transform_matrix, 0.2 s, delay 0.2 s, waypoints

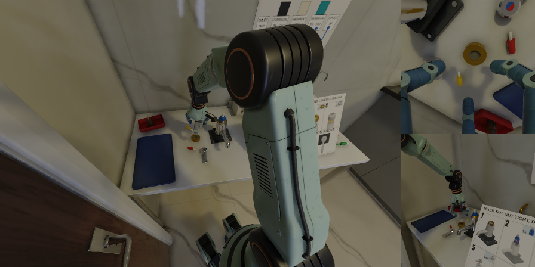R 505 -91 106, 15 -3 -99, 12 99 -1, 68, tips 0 -42 146, 36 21 147, -36 21 147. Base. Camera 43 169 632, 57 -35 -74, -52 -85 0
matrix: -0.981 0.119 0.150 0.505 0.117 0.993 -0.028 -0.091 -0.152 -0.010 -0.988 0.106; gripper: 0.068; thumb: 0.000 -0.042 0.146; index: 0.036 0.021 0.147; middle: -0.036 0.021 0.147
base: 0.000 0.000 0.000

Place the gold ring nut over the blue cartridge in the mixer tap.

matrix: -0.976 -0.218 0.004 0.509 -0.217 0.976 0.002 -0.082 -0.004 0.001 -1.000 0.051; index: 0.037 0.021 0.147
base: 0.000 0.001 0.000
